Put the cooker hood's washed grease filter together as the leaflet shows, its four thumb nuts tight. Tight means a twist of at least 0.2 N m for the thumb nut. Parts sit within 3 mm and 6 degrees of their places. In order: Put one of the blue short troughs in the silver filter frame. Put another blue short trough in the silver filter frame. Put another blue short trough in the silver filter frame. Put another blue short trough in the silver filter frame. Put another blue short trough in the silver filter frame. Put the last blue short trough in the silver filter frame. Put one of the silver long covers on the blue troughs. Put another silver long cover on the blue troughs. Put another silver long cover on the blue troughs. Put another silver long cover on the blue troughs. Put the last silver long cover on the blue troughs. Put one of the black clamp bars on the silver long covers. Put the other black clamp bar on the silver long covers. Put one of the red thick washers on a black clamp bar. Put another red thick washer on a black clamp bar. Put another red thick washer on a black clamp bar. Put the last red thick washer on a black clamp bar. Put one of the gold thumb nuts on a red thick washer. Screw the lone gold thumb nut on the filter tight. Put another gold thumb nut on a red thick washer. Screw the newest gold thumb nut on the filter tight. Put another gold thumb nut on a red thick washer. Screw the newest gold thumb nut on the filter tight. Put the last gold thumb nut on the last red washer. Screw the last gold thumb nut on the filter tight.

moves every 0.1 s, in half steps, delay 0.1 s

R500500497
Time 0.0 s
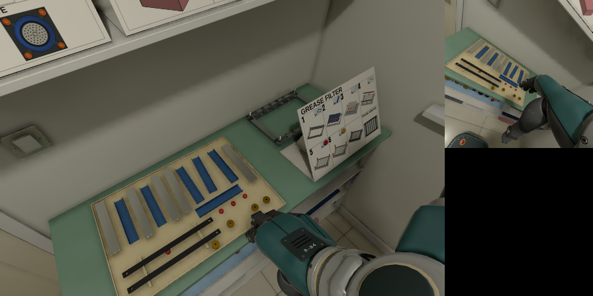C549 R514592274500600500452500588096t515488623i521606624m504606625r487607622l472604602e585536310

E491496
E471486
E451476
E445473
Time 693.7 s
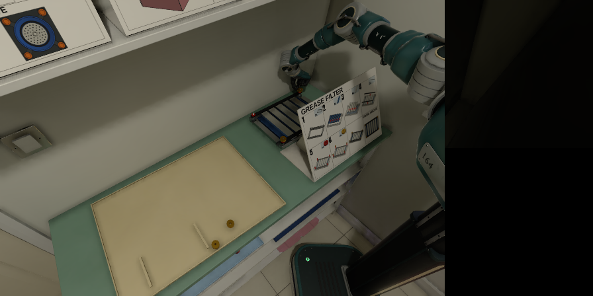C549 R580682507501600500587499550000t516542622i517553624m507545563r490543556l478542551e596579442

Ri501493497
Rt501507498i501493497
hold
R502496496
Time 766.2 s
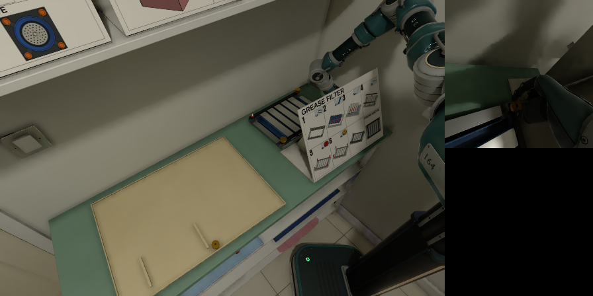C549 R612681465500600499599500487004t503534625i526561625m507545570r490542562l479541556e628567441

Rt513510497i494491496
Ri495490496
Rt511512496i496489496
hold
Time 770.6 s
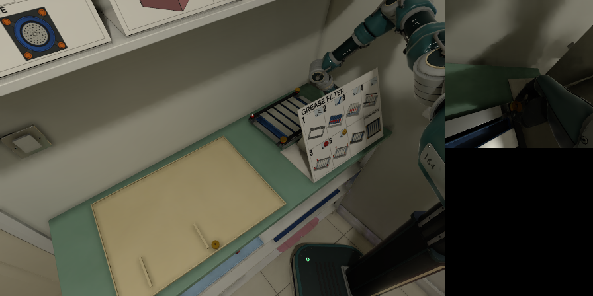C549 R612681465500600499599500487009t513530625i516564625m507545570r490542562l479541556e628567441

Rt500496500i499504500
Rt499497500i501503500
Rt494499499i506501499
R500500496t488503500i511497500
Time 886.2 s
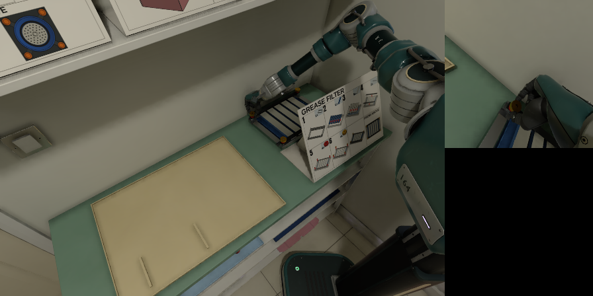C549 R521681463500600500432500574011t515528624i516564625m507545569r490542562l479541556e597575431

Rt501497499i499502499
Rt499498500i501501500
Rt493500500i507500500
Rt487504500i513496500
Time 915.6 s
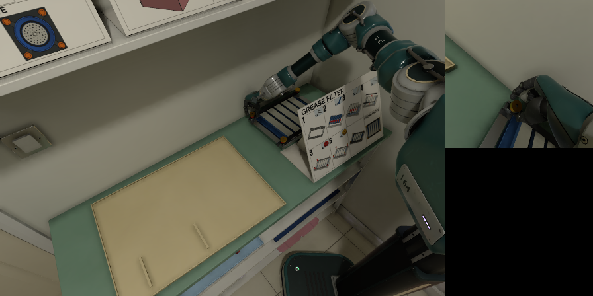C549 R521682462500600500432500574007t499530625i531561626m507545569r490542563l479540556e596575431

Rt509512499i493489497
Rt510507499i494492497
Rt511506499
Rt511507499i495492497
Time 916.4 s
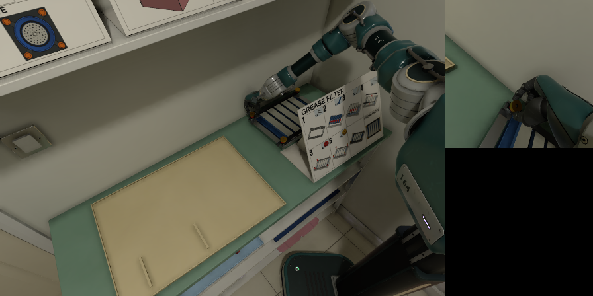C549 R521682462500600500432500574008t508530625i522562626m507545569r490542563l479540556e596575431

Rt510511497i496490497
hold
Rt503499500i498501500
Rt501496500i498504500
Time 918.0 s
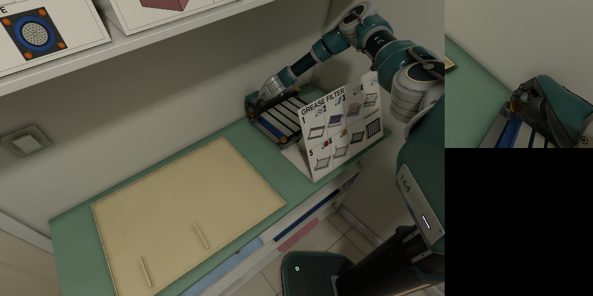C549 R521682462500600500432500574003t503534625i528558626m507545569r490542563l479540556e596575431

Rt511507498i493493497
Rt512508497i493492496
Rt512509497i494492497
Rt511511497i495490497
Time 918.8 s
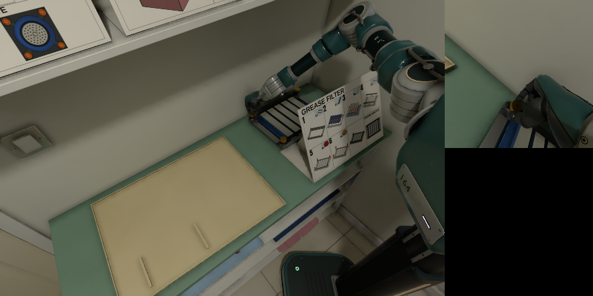C549 R521682462500600500432500574012t515527625i515565626m507545569r490542563l479540556e596575431

Rt499497499i502503499
Rt492499499i508501499
Rt485503500i513496500
Rt484507500i514493500
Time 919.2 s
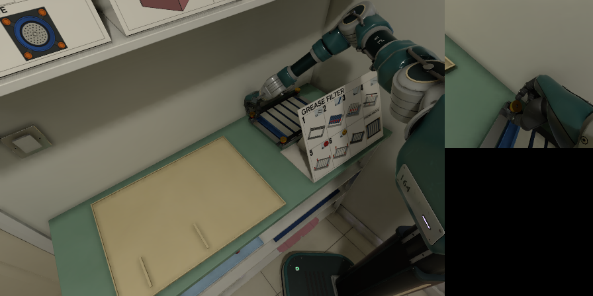C549 R521682462500600500432500574016t511525625i520568625m507545569r490542563l479540556e596575431

Rt491509500i509492500
Rt500510500i501491499
Rt507511499i495489498
Rt509511499i493489497
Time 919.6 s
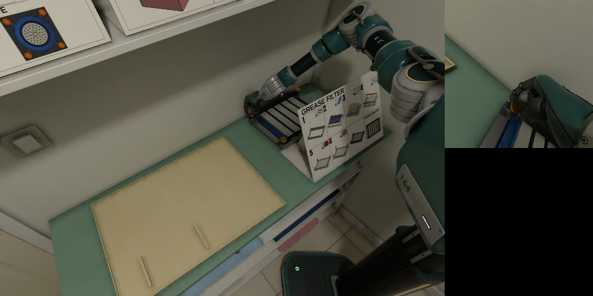C549 R521682462500600500432500574002t500534625i530558625m507545569r490542563l479540556e596575431

Rt510507500i494492498
Rt510506499i495493497
Rt511506499i495493497
Rt512507498i494493496
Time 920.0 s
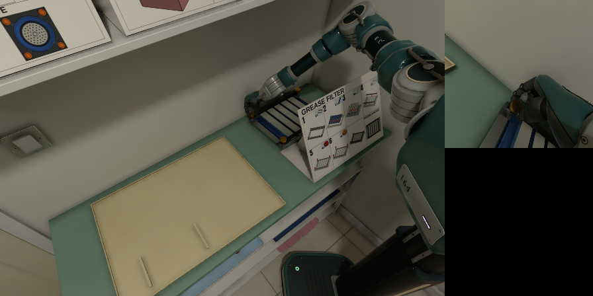C549 R521682462500600500432500574003t503533625i527559626m507545569r490542563l479540556e596575431

Rt512508498i493493497
Rt512509497i493492496
Rt512510497i494491497
Rt511512497i496490497
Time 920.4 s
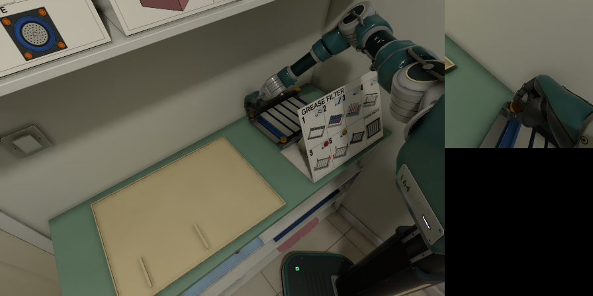C549 R521682462500600500432500574010t509529625i520563626m507545569r490542563l479540556e596575431

Ri498489497
Rt504499500i498501500
Rt502496500i498504500
Rt500496499
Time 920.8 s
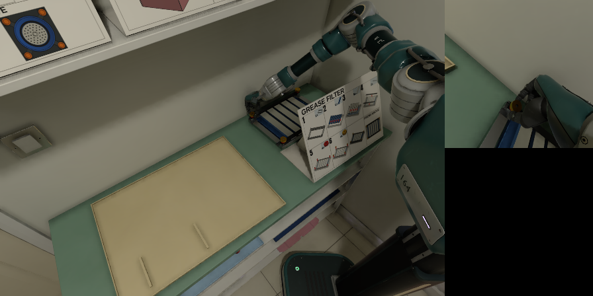C549 R521682462500600500432500574013t516527625i515565626m507545569r490542563l479540556e596575431

Rt495498499i505502499
Rt488502500i512499500
Rt484506500i515495500
Rt487509500i511492500
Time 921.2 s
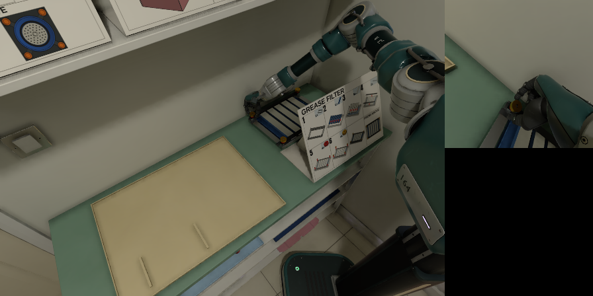C549 R521682462500600500432500574015t508525625i523567626m507545569r490542563l479540556e596575431

Rt496509500i504491499
Rt505511499i497490498
Rt510512499i494489497
Rt510507500
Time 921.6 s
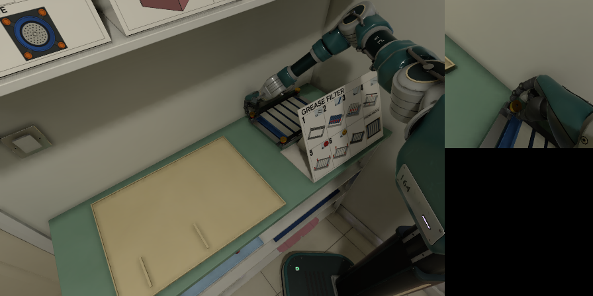C549 R521682462500600500432500574002t501534625i530558625m507545569r490542563l479540556e596575431

Rt510507500i494492498
Rt510507499i494492497
Rt511507498i494492497
Rt512507497i494492496
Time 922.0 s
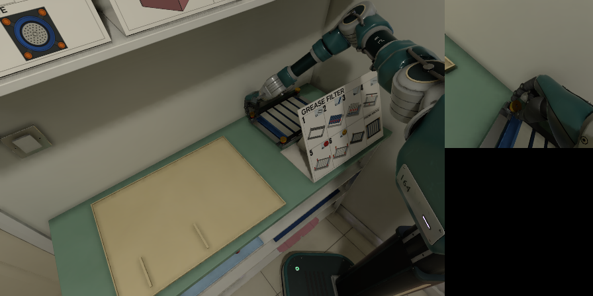C549 R521682462500600500432500574004t503533625i527559626m507545569r490542563l479540556e596575431

Rt513508497i493492496
Rt513510497i493491496
Ri494490497
Rt510513497
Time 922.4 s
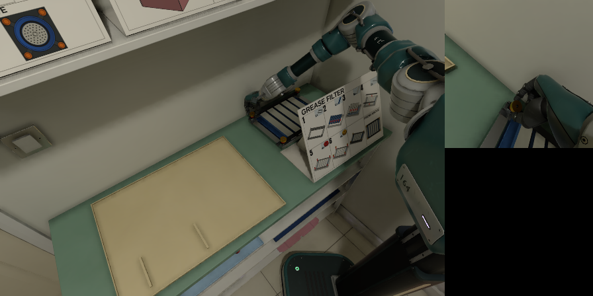C549 R521682462500600500432500574011t511528625i519563626m507545569r490542563l479540556e596575431

Rt504500500i497501500
Rt503497500i499503500
Rt501496500i499504500
Rt497497499i503503499
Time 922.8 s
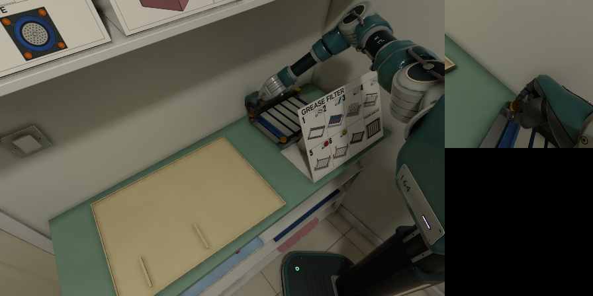C549 R521682462500600500432500574014t516526625i515566626m507545569r490542563l479540556e596575431

R502500498t490500499i509500499
Rt485505500i514496500
Rt485508500i514493500
Rt492509500i507492500
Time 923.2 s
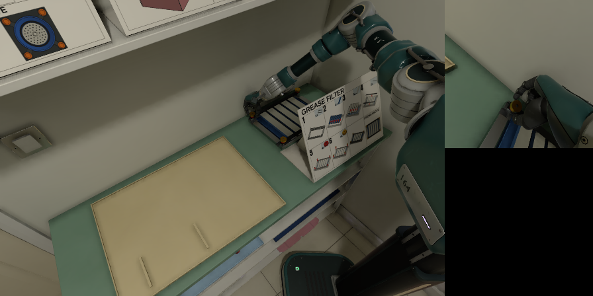C549 R521682462500600500432500574014t504526625i526566626m507545569r490542563l479540556e596575431

Rt501510500i499490499
Rt508512499i494489497
Rt510511499i494489497
Rt511507499i495492497
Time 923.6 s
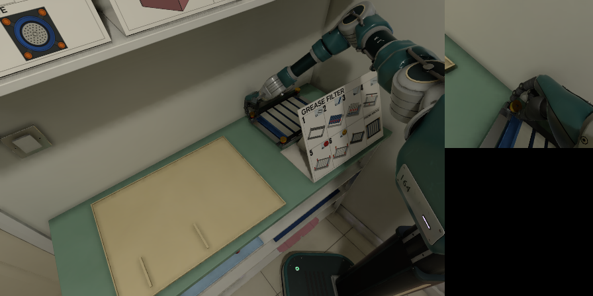C549 R521682462500600500432500574002t501534625i529558625m507545569r490542563l479540556e596575431

Ri495492497
Rt511506499i494492497
Rt511507499i493492497
Rt512508498i493492497
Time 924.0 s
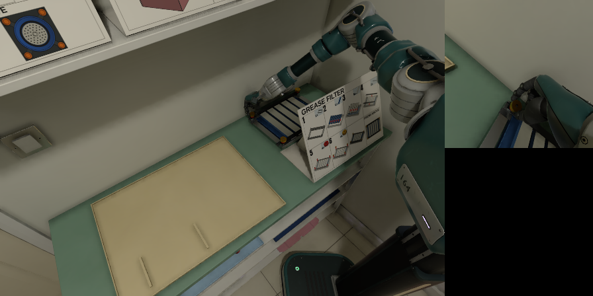C549 R521682462500600500432500574005t503532625i527560626m507545569r490542563l479540556e596576431

Rt513509497i494492496
Rt512510497i495491496
Rt511511497i496490496
hold
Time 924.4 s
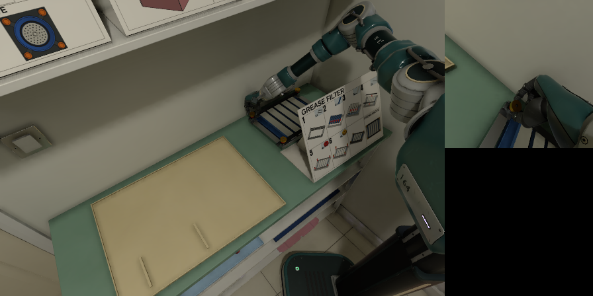C549 R521682463500600500432500574010t511529625i519564626m507545569r490542563l479540556e596576431

Rt502498500i499502500
Rt500495500i500505500
Rt498496500i502504500
Rt493499500i506501500
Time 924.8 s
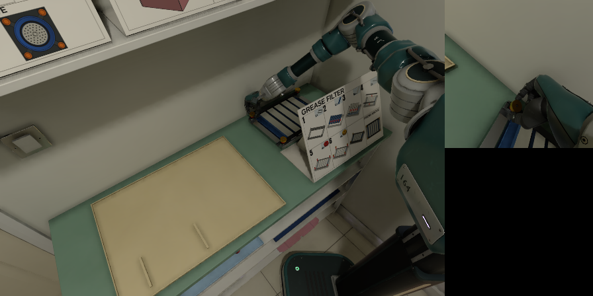C549 R521682462500600500432500574015t513525625i517567626m507545569r490542563l479540556e596575431

Rt488503500i511497500
Rt487507500i512493500
Rt491508500i508492500
Rt499509499i501492499
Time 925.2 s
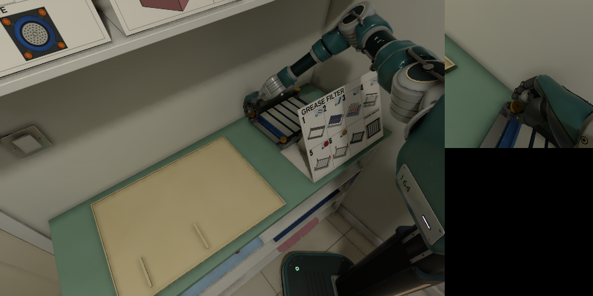C549 R521682462500600500432500574011t500528626i530564626m507545569r490542563l479540556e596575431

Rt507511499i496490498
Rt510512499i494489497
Rt511507500i495492498
Rt510506500
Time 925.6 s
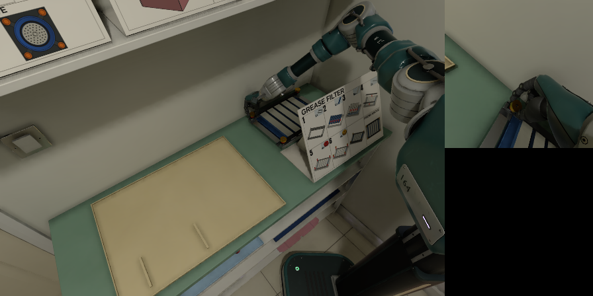C549 R521682462500600500432500574001t501535625i529558626m507545569r490542563l479540556e596576431

hold
Rt508507499
Rt508507499i495492497
hold
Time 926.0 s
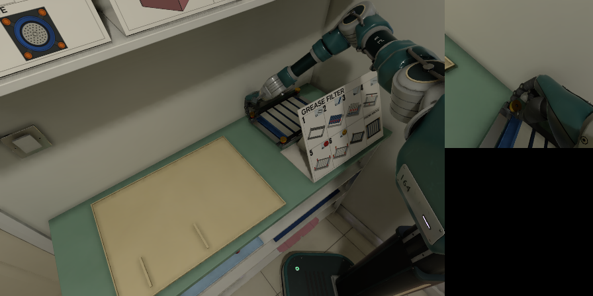C549 R521682463500600500432500574003t504533625i528559626m507545569r490542563l479540556e596575431

Rt508508499
Ri497492497
Ri497492497
Rt505509498
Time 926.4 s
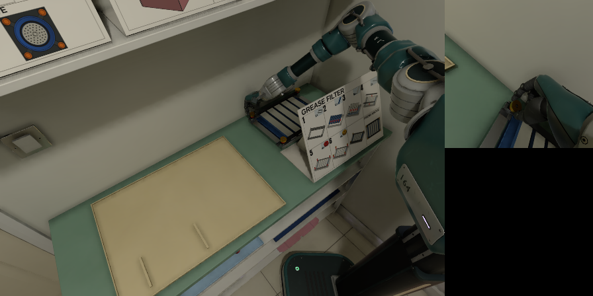C549 R521682462500600500432500574005t505532625i526560626m507545569r490542563l479540556e596575431

Rt501503499i500497498
Rt497498499i503502499
Rt497496500i503504500
Rt501495500i499505500
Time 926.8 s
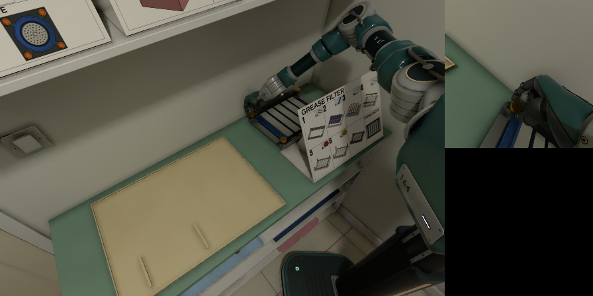C549 R521682462500600500432500574007t503531625i527561625m507545569r490542563l479540556e596576431

Rt507494500i493506500
Rt511495500i489505500
Rt501500500i499500500
Rt500501500i500500501m500500501
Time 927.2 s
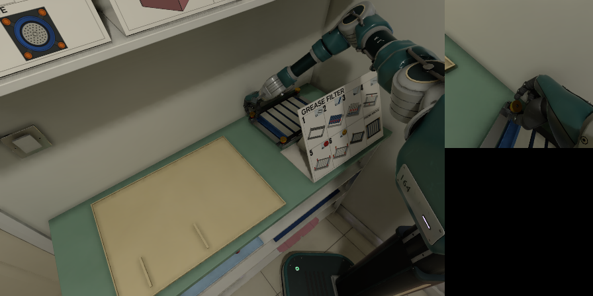C549 R521682462500600500432500574016t510525625i520568625m507545569r490542563l479540556e596575431

Rt505500500i496501500m499499505r500499503l500499502
Ri493502500l500498503
Rr500499503
Rt502507500i498497500l500500502
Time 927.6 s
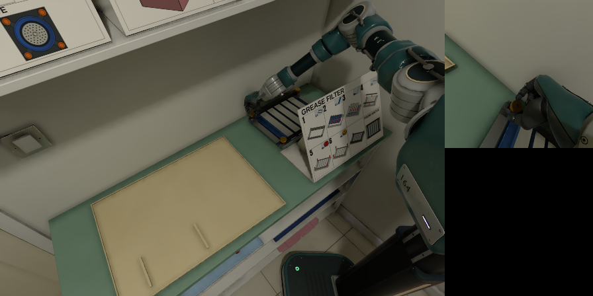C549 R521682462500600500432500574016t514525625i516569626m506543573r490541565l479539558e596576431

Ri499494500
hold
Rt500501499i500493500
Rt500507498i501495499
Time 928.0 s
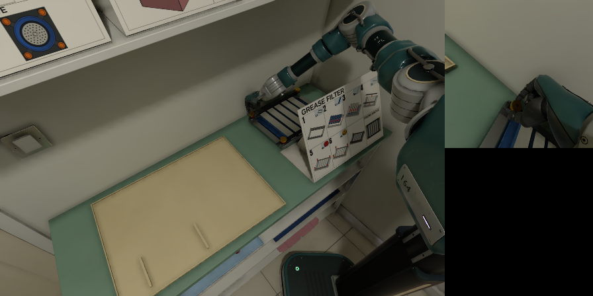C549 R521682462500600500432500574011t515528626i515565626m506543574r490540566l479539560e596575431

Rt500511497i501491497m500500498r500500498l500500498
Rt501515496i502489496m500500497r500500497
Ri501490497l501500497
Rm500500497r500500497
Rm500500497r500500497l500500498
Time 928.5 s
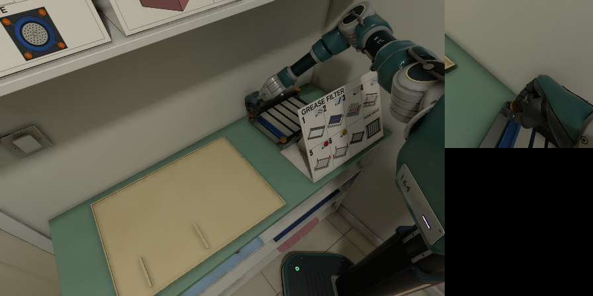C549 R521682462500600500432500574010t515529625i515564626m506544571r490540564l479539557e596576431

Rm500500497l500500498
Rm500500497r500500497l500500498
hold
Rm500500497r500501497l500501498
hold
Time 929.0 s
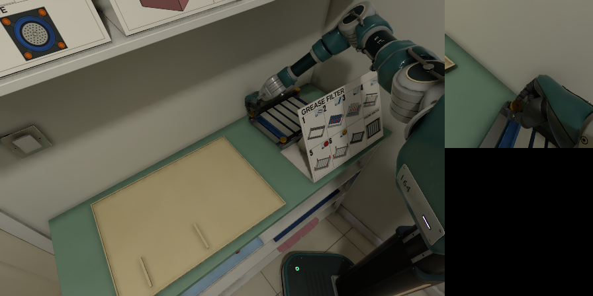C549 R521682462500600500432500574010t515529625i515564626m506544567r490540559l479539554e596576431

Rm500500497r500501498l500501498
hold
hold
Rm500501499r500501499l500501499
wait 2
Rt501509498i502491498m500500501r500500501l500500501
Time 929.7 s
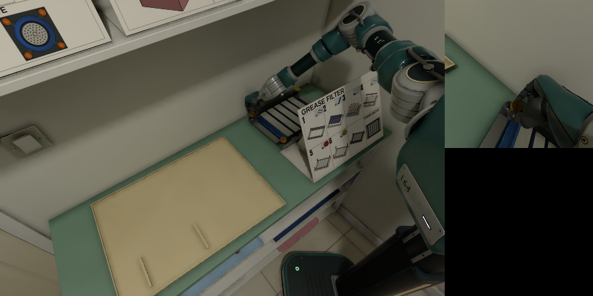C549 R521682462500600500432500574010t515529625i515564626m506545563r490542557l479542551e596576431

Rt500499500i500501500m500499502r500499502l500499502
Rt499495500i500505500m500499503r500499503
Rt495496500i504504500m500500503l501499502
Rt490500500i510501500r500500502
Rt486505500i514495500m500500502r500500502l501500502
Rt487508500i512493500m500500502
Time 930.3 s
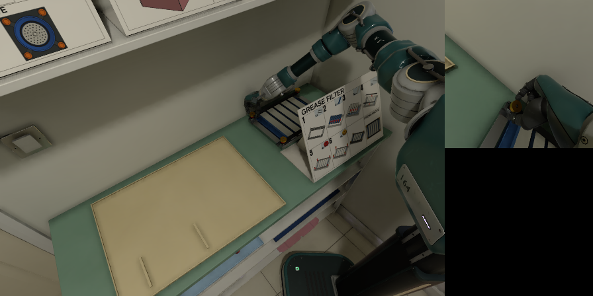C549 R521682462500600500432500574016t510525625i520568626m506544566r490541560l479540554e596575431

Rt495509500i505492500
Rt504510499i498490498r500500501l500500501
Rt509512499i493488497m500500501
Rt510508499
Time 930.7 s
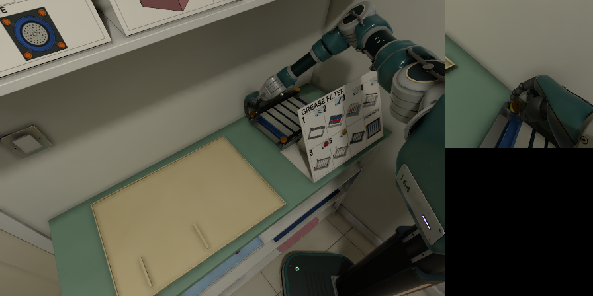C549 R521682462500600500432500574002t500534625i530558626m506544568r490541561l479540555e596575431

Rt510506500i495493498m500500501r500500501
Rt510506499i495493497
Rt511507499i495493497l500500501
Rt511508498i494493496
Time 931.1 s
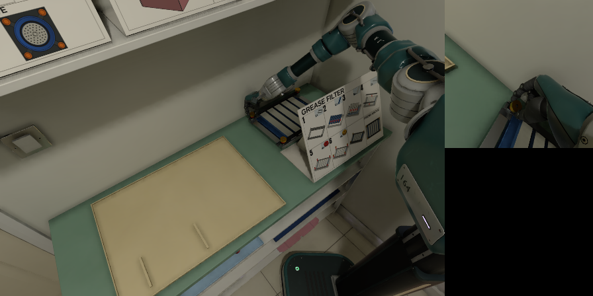C549 R521682462500600500432500574003t503533625i527559626m506544569r490541562l479540556e596575431

Rt512509498i494492497
Rt512509497i494491497
Rt513510497i495491497m500500501
Ri496490497
